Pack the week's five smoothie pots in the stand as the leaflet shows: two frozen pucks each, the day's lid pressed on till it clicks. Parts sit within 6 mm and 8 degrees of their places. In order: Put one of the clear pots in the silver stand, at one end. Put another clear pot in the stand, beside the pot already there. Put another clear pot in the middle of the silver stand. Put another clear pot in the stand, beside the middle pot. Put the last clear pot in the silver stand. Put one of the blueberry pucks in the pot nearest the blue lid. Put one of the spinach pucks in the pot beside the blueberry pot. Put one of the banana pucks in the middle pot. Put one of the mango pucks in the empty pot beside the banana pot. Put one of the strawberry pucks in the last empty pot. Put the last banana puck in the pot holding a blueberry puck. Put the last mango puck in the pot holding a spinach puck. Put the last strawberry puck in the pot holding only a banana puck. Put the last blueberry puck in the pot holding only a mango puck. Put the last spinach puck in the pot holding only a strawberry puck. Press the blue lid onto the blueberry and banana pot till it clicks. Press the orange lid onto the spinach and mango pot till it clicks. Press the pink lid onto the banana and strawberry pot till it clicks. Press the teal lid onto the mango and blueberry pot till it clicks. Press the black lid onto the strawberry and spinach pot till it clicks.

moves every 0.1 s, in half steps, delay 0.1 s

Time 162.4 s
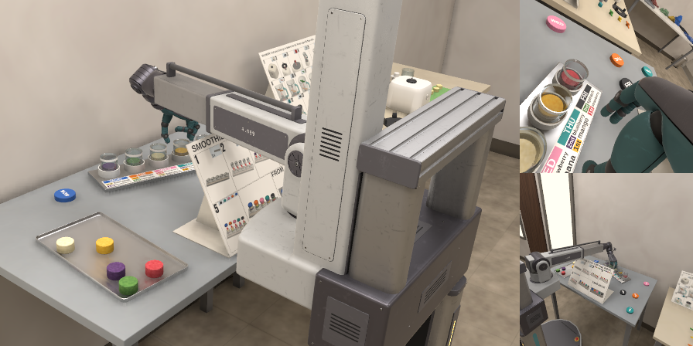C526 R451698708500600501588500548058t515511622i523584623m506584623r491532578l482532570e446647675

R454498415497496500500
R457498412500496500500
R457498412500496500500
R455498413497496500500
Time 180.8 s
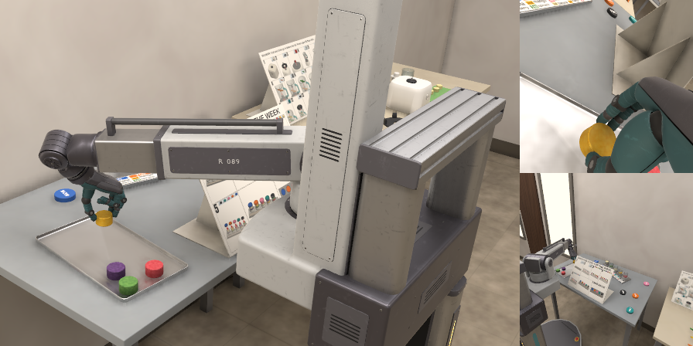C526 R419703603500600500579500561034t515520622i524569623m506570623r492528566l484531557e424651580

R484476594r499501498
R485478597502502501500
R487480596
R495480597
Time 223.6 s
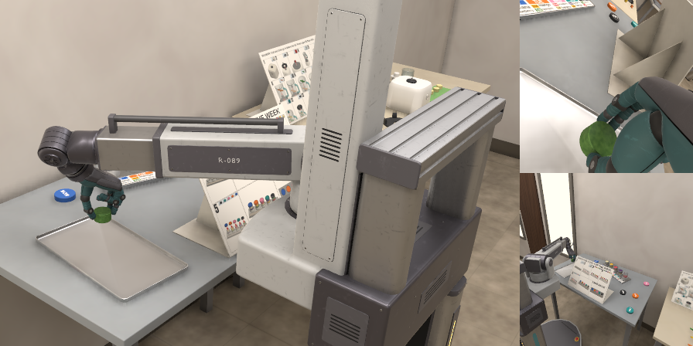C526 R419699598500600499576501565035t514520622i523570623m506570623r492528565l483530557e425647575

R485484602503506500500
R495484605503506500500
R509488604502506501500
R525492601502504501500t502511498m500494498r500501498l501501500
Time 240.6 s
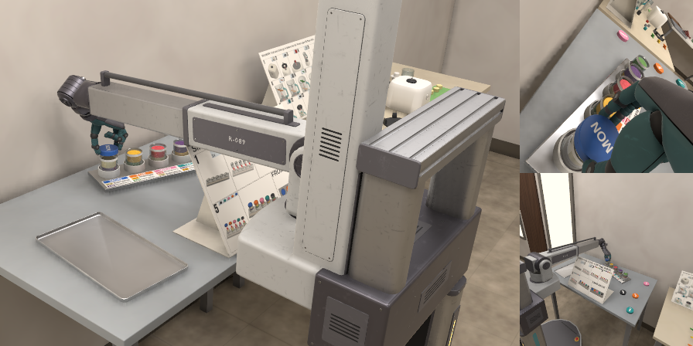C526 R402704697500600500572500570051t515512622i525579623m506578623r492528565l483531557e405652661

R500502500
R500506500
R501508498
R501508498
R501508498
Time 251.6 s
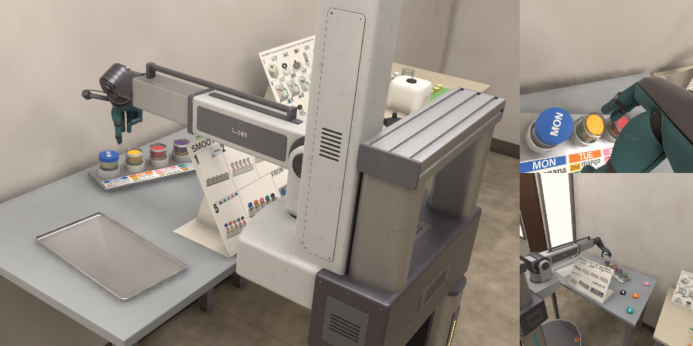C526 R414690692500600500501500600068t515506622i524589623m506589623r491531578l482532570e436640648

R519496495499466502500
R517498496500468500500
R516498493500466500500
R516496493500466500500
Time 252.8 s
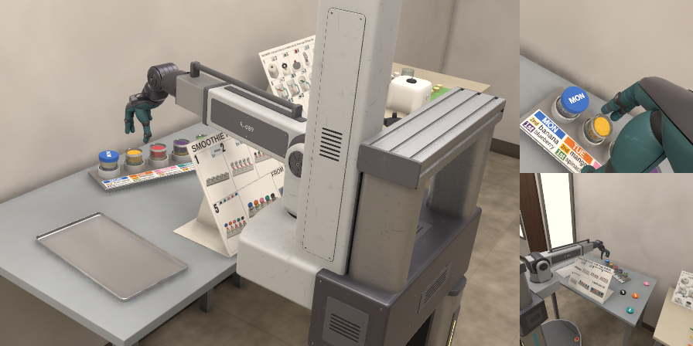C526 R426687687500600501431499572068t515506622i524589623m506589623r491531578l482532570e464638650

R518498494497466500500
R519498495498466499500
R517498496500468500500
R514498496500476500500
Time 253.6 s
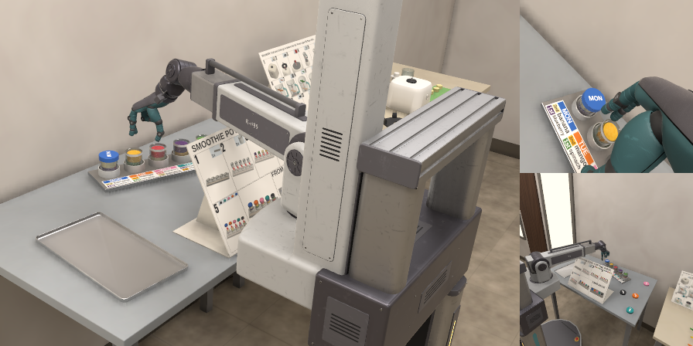C526 R431686685500600500410500543068t515506622i524589623m506589623r491531578l482532570e473637656

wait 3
R499502502
hold
R500502500
hold
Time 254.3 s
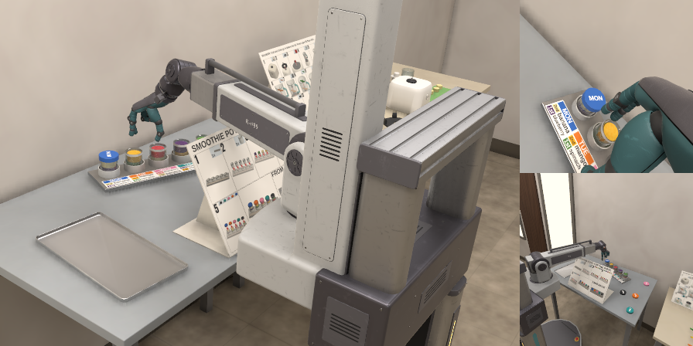C526 R431686685500600500410500544068t515506622i524589623m506589623r491531578l482532570e473637656

hold
R499500502
B500495500
B500487500
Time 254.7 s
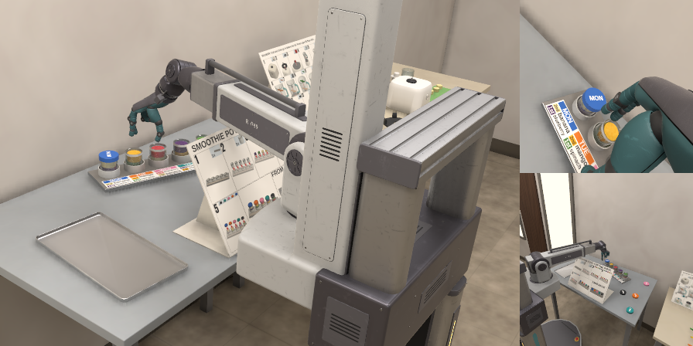C526 R431686684500600500410500544068t515506622i524589623m506589623r491531578l482532570e473637656

B500477500
B499468500
B499459500
B500451500
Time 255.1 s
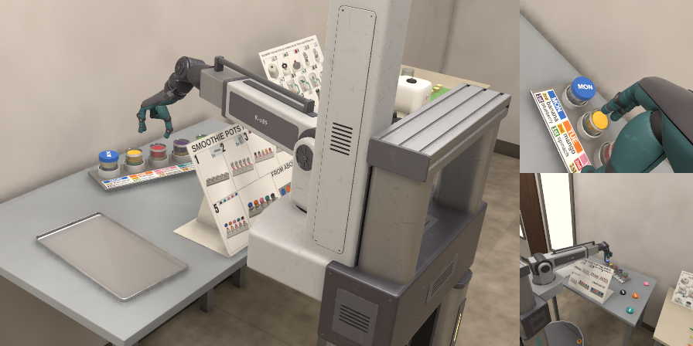C526 R438686694500600500410500544068t515506622i524589623m506589623r491531578l482532570e479637664

B500446500
B499440500
B499435499
B499433499
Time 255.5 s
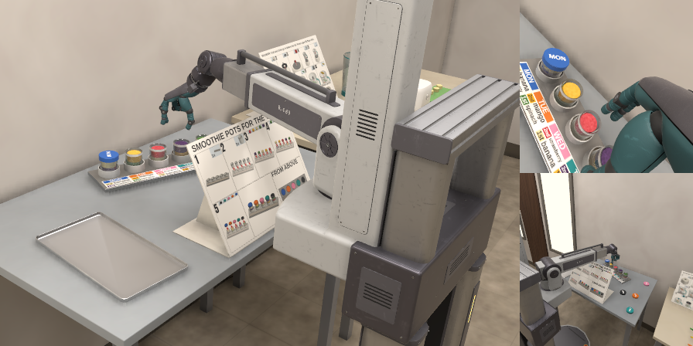C526 R452686713500600500410500544068t515506622i524589623m506589623r491531578l482532570e492637682

B499432500
B499433500
B499434500
B499436500
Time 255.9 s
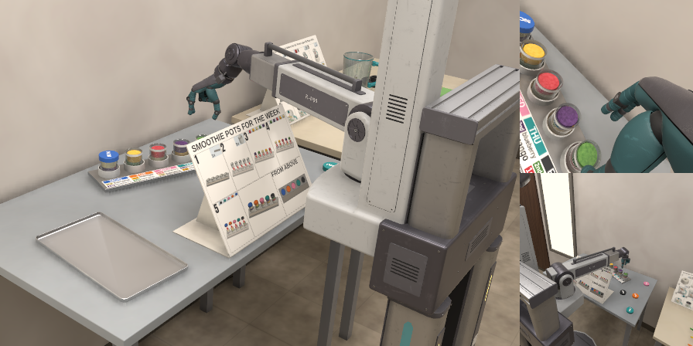C526 R470686737500600500410500544068t515506622i524589623m506589623r491531578l482532570e510637706

B500440500
B500446500
B499454500
B499461500
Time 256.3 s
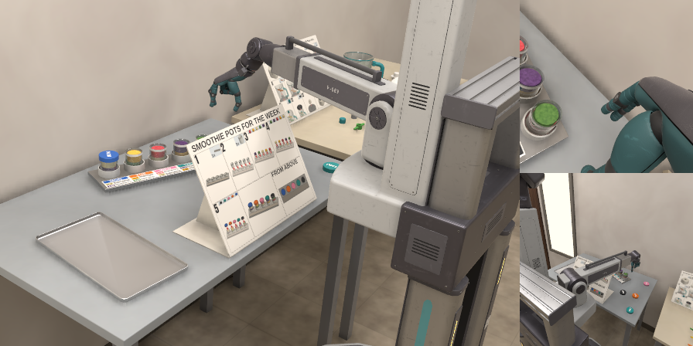C526 R485686758500600500410500544068t515506622i524589623m506589623r491531578l482532570e525637727

B500470500
B500479500
B500489500
hold
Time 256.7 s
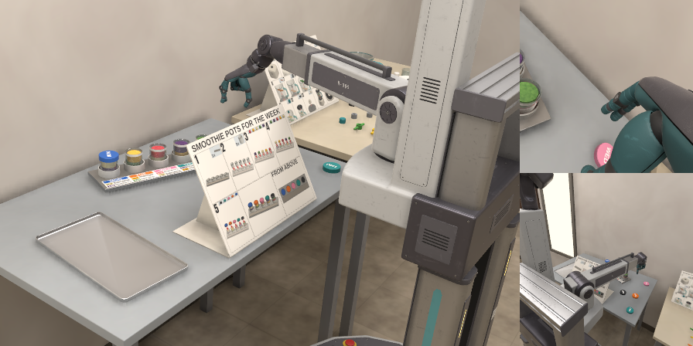C526 R492686767500600500410500544068t515506622i524589623m506589623r491531578l482532570e534637738

hold
hold
hold
R508502499500492500500t500497501i500503500m500503500
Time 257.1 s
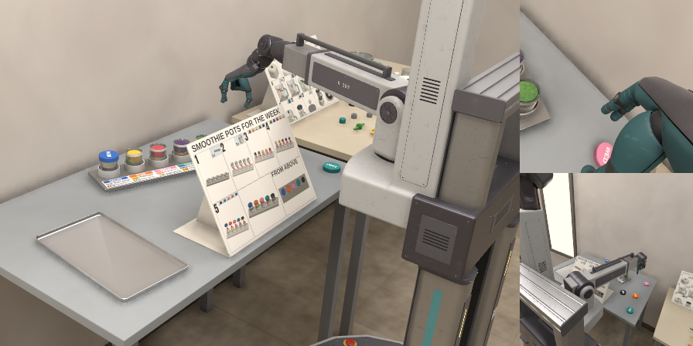C526 R492686767500600500410500544068t515506622i524589623m506589623r491531578l482532570e534637738

R517506496500482500500t500494501i500506499m500506500
R526512493500474500500
R534516494500468500500
R538516495500466500500
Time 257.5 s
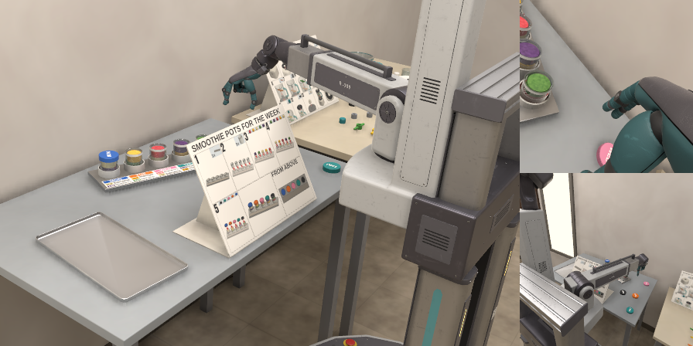C526 R497688765500600501405500530079t515501623i524594622m506595623r491531578l482532570e538638740

R537516497498466499500
R535516495498466499500
R534516494498464499500
R535514493498466499500
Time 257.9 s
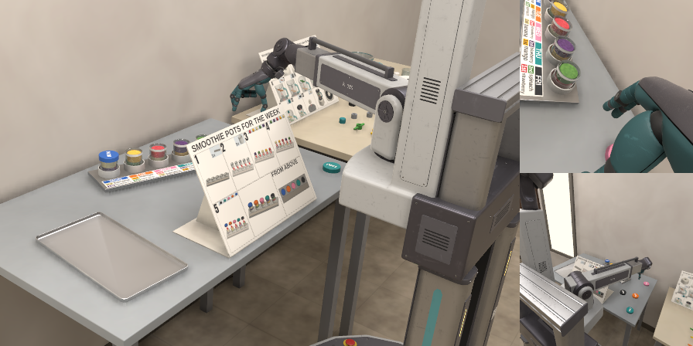C526 R505691764500600501400500504080t514500622i524595622m506595623r491531578l482532570e545641745

R535514493499466502500
R535516490500466500500
R536516491498466499500
R535518493498466499500
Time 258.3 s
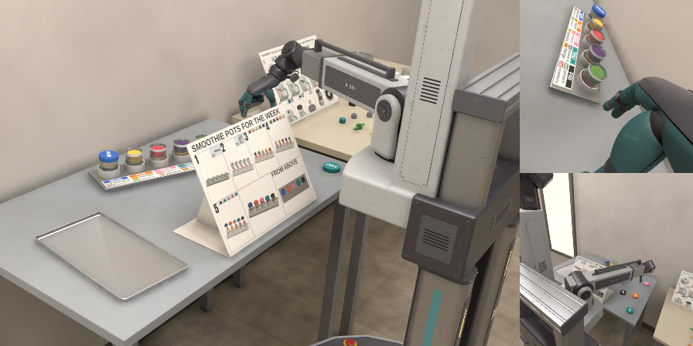C526 R512695762499600501402500478080t515500622i524595622m506595623r491531578l482532570e550643749

R531518494498466499500
R531518494498466499500
R531516494498464499500
R534516494498464499500
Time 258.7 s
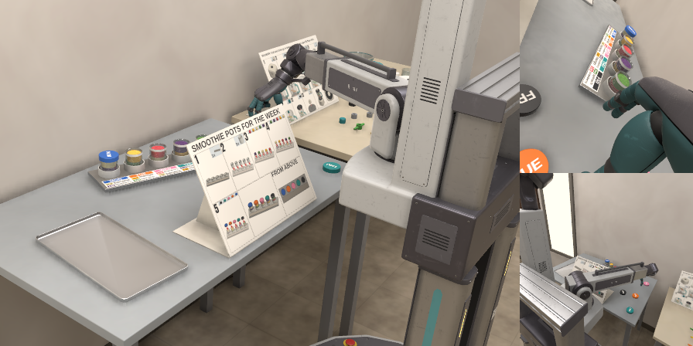C526 R520698760499600500411499454080t515500622i524595622m506595623r491531578l482532570e554646753

R534516494500466497500
R529518496500466497500
R524518496498466499500
R519518495500466500500
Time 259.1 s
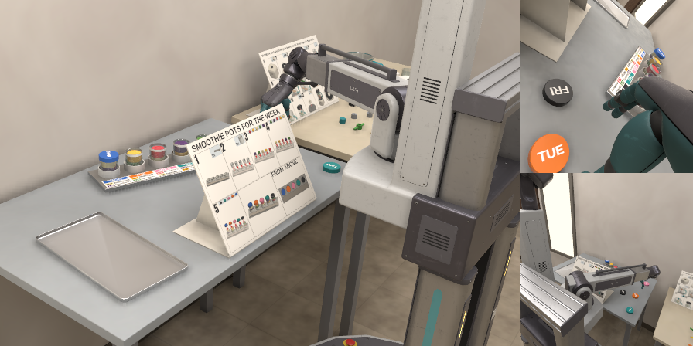C526 R527702759500600500427500432080t515500622i524595622m506595623r491531578l482532570e555649757

R518522497500468500500
R522538495498478499500
R528558495
R517568496
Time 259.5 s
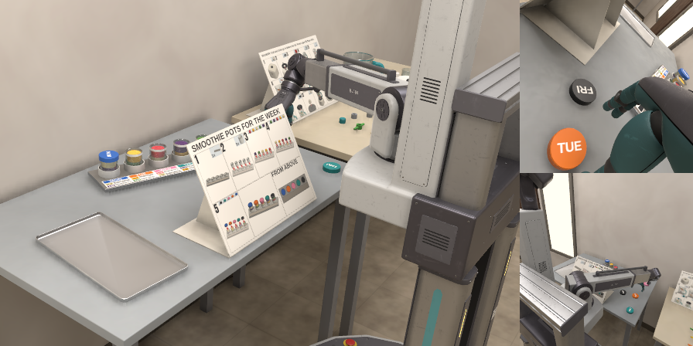C526 R532709757499600500441499419080t515500622i524595622m506595623r491531578l482532570e555654760

R503570497501500498500
R498556499
R498536499
hold
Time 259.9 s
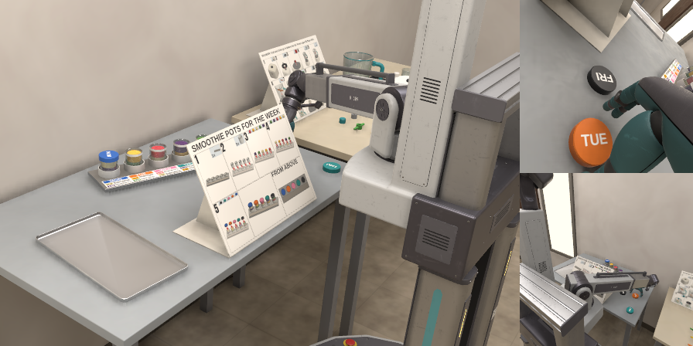C526 R533722757500600500442500419080t515500622i524595622m506595623r491531578l482532570e556666759

R500504500
hold
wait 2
R499504502
R500508503
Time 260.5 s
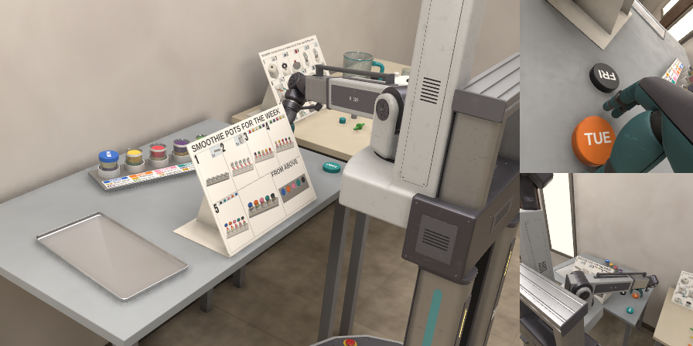C526 R533723757500600500441500419080t515500622i524595622m506595623r491531578l482532570e556668759

R502508501
R503506500
R502506501
R502506501
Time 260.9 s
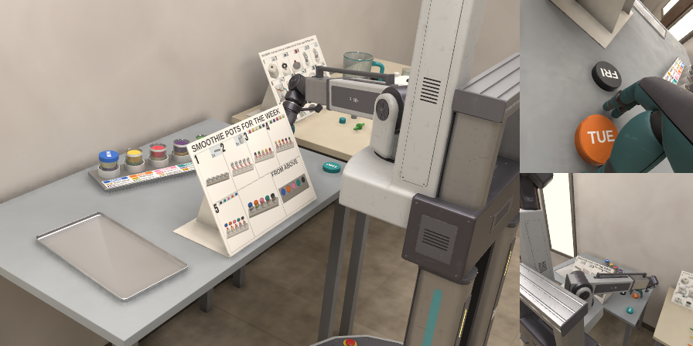C526 R534725757500600500441500419080t515500622i524595622m506595623r491531578l482532570e557669759

R499506502
R499504502
R499500502
Rt501500499
hold
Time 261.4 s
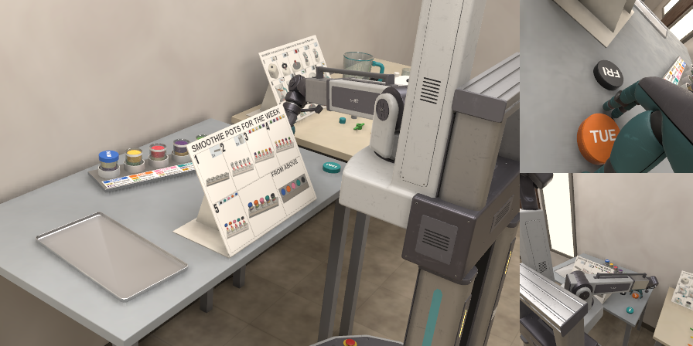C526 R534726757500600500441500419080t515500622i524595622m506595623r491531578l482532570e557669759

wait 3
Rt500503501i500497501m500497500
Rt500505501i500495501m500496500
Rm500496500
Ri500495501m500496500
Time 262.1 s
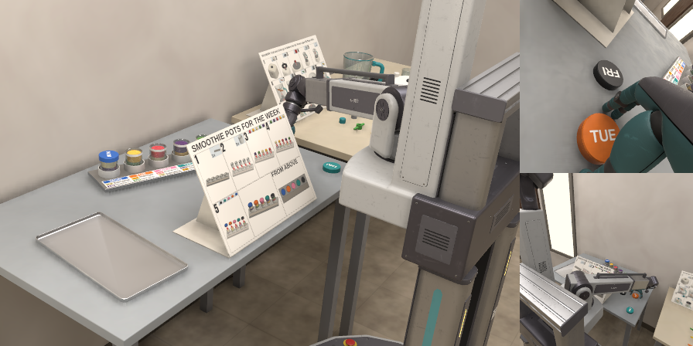C526 R534725757500600500441500419074t516503622i524591622m506592623r491531578l482532570e557670759

Rt499503500i500495501m500495500
Ri500495500
Rt499503500i500498500m500495500
Rt500503500i500498500m500495500
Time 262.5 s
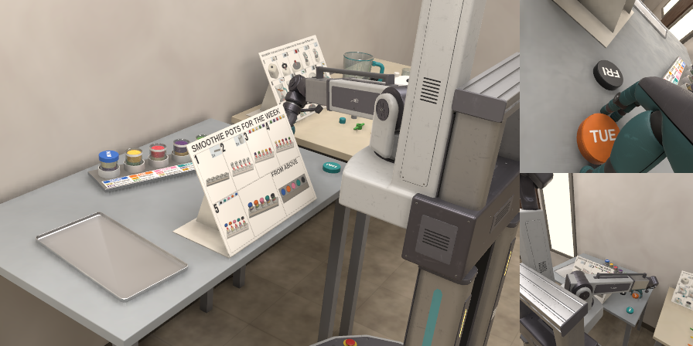C526 R534725757500600500441500419066t515505622i524585623m506587623r491531578l482532570e557669759

Rt500504500i500496500m500495500
Rt500504500m500495500
Rt500505500m500495500
Rt500505500i500497500m500495500
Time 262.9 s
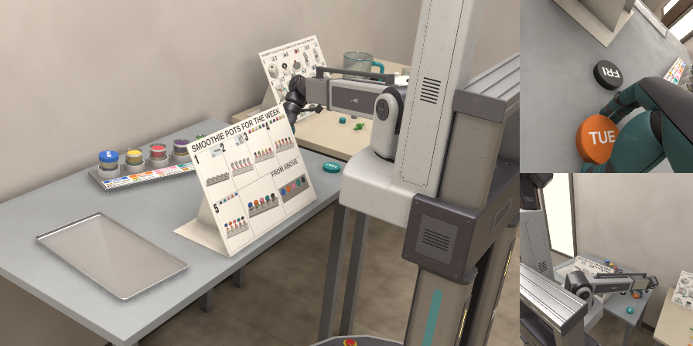C526 R534725757500600500441500419058t515509622i524581623m506581623r491531578l482532570e557669759

Ri500497500m500494500
Rt500500499i500497500m500500499
Rt500504499i500501500m500498499
Rt500513499i499497500m500494499r500500497l501500498
Rt501521497i499493500m500489498r500499496l501499496
Rt501523496i499489499m500487497r500499496l502499496
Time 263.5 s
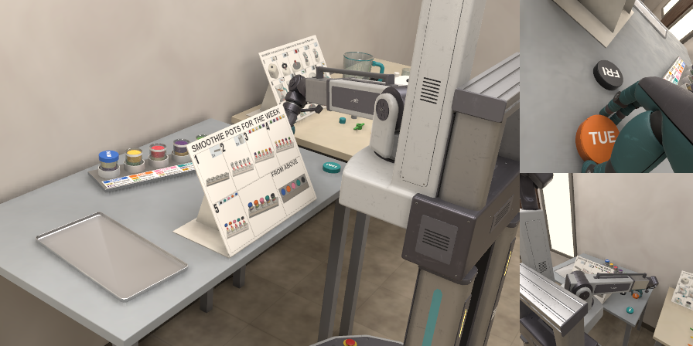C526 R534725757500600500441500419054t515511622i524580623m506580623r491531577l482532569e557669759

Rm500486497r500499496l502499496
Rr500499496l502500496
Rr500499496l501499496
Rr500499496l501499496
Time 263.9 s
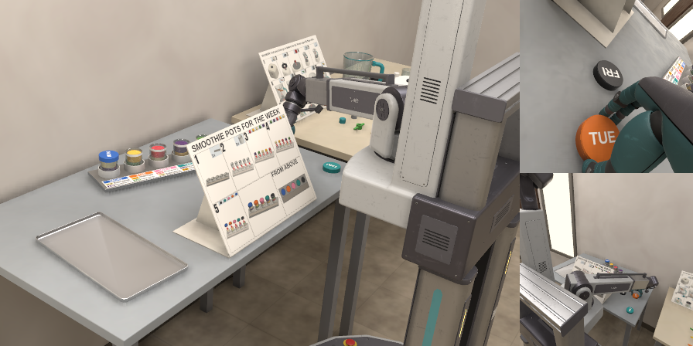C526 R534725757500600500441500419052t515512622i524579623m506579623r492530573l483531564e557669759

Rr500499496l500499496
R499494502
R499478502r500499496l500500498
R500458503r500500496l501501498
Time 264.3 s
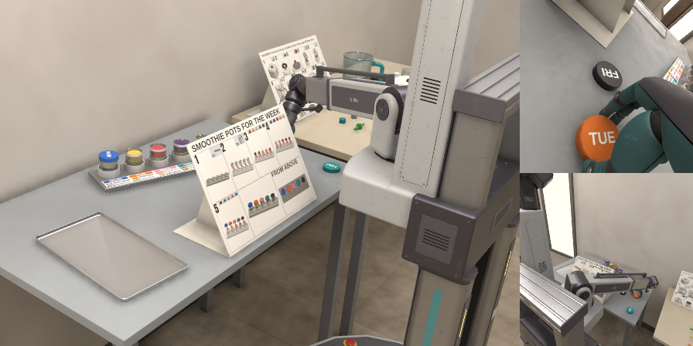C526 R534724757500600500441500419052t515512622i524579623m506579623r492529569l483530559e557669759

R502438501
R500426500
R498424496r500500497
R492428494
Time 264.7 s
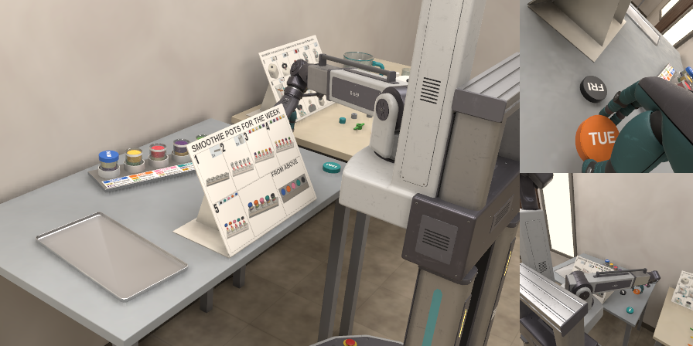C526 R534710757500600501441500419052t515512622i524579623m506579623r492529566l484531557e557658759

R479430491
R462442486
R443458481
R431476476
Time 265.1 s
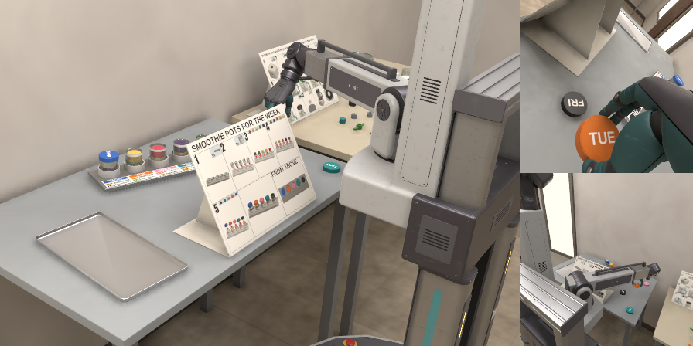C526 R528696754500600501441501419051t515512622i524579623m506579623r492528565l484531557e554646757

R424490473
R425498471
R428500471
R431500471
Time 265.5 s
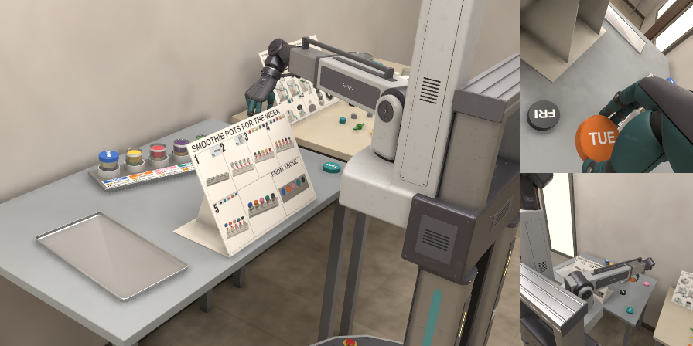C526 R513694748501600500442501419051t515512622i524579623m506579623r492528565l484531557e541643752

R431500471
R431502471499500502500
R431502474
R432500475
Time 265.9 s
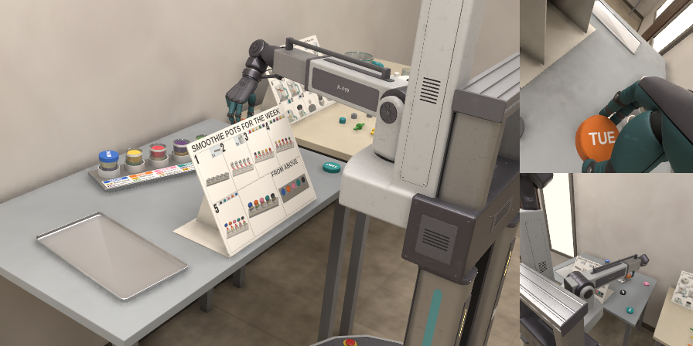C526 R497694741501600500442500419051t515513622i524579623m506579623r492528565l484531557e527643747

R431500474
R431500471
R428500471
R426500470
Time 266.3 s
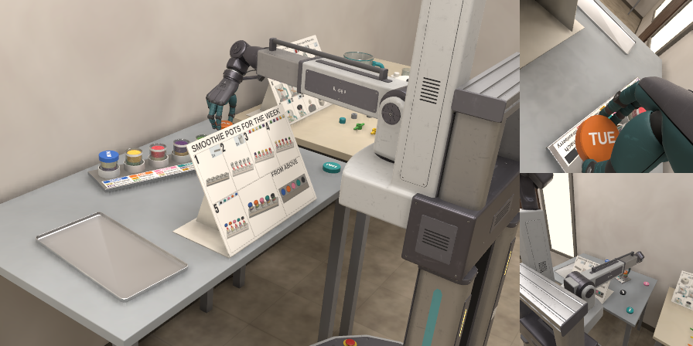C526 R482694735501600500442500419051t515513622i524579623m506579623r492528565l484531557e514643743

R428500468
R426500467
R429500470
R429498472
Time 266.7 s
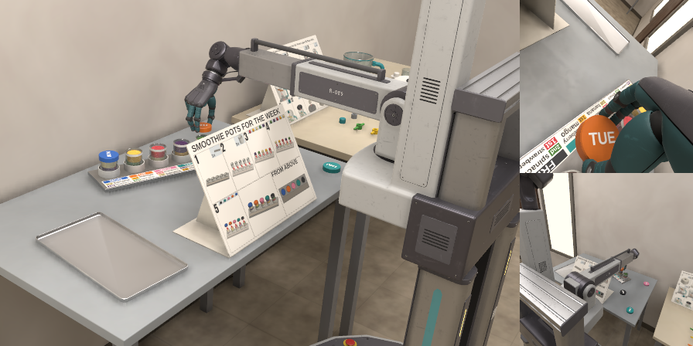C526 R466694728501600500442500419051t515513622i524579623m506579623r492528565l484531557e500643738

R429496472
R428496471
R426496470
R426496470t500522495
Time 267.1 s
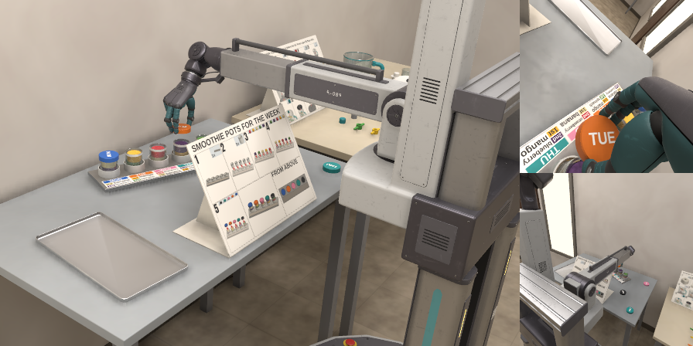C526 R450694721501600500442500419051t515513622i524579623m506579623r492528565l484531557e486643733

R426496473
R428498474
R429498472
R432500472
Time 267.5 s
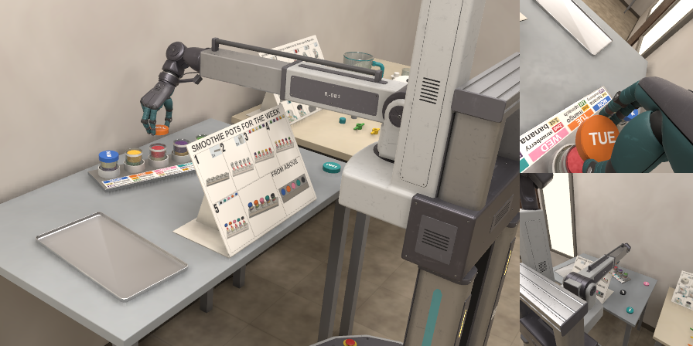C526 R434693715501600500442500419051t515513622i524579623m506579623r492528565l484531557e470642728

R433504471
R439516473
R454538480
R472548487499500502500
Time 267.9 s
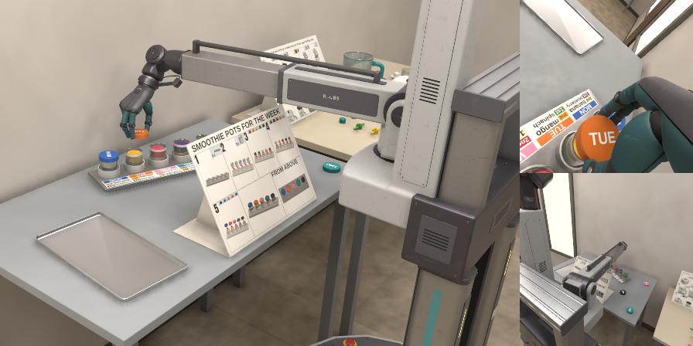C526 R420696709501600500442500419051t515513622i524579623m506579623r492528565l484531557e457644723

R488540495
R500522500
hold
R502502501
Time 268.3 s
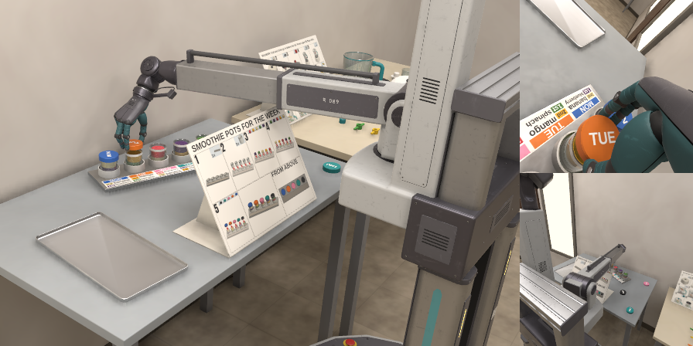C526 R418703707500600500442500419051t515513622i524579623m506579623r492528565l484531557e453651721

hold
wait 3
R502496504
hold
hold
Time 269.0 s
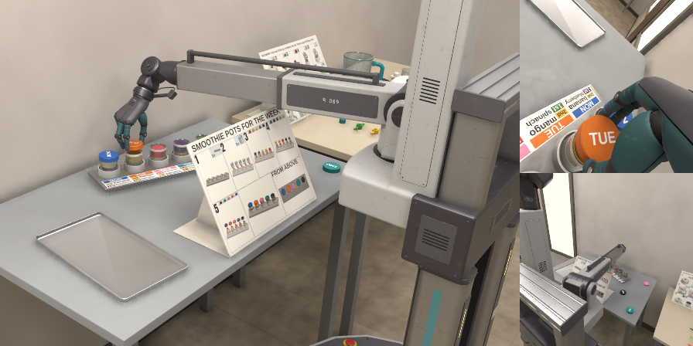C526 R418703707500600500442500419051t515513622i524579623m506579623r492528565l484531557e454651721

hold
R502502501
R502506504
R502508504
R499508504
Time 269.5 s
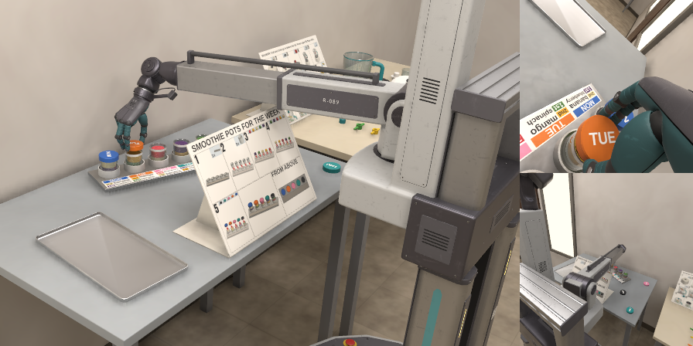C526 R418704708500600500442500419051t515513622i524579623m506579623r492528565l484531557e454652722

R497508503
R499508504
R500508503
R500506503
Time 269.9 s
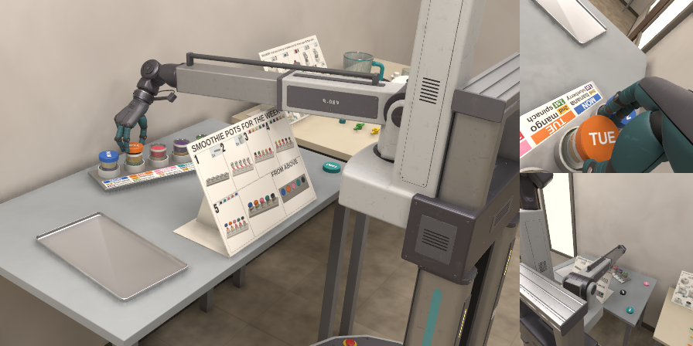C526 R418706708500600500442500419051t515513622i524579623m506579623r492528565l484531557e453654722

hold
R502502504
R502504504
hold
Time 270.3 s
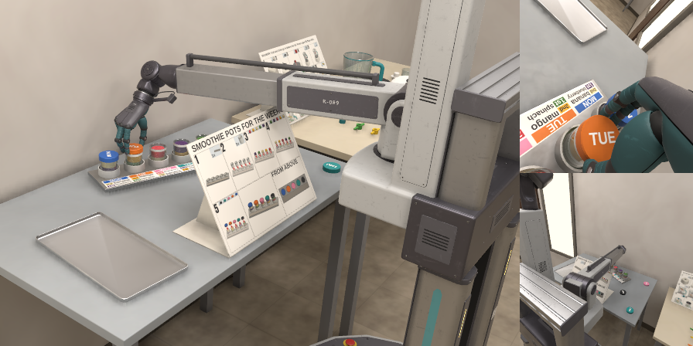C526 R418707708500600500442500419051t515513622i524579623m506579623r492528565l484531557e453655722

R500502500
R502504501
R502504501
R502504501
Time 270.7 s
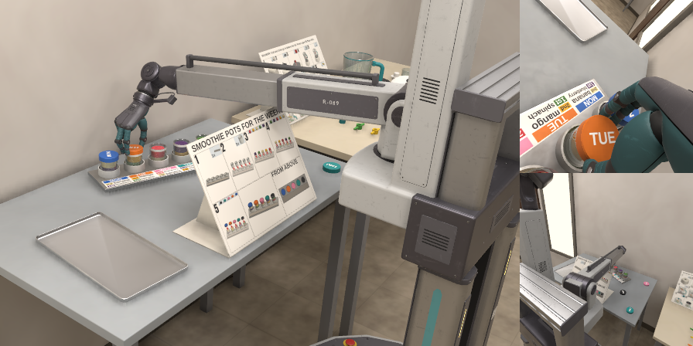C526 R418708708500600500442500419051t515513622i524579623m506579623r492528565l484531557e453655722

R500506500
R500506500
R500506500t502521496
hold
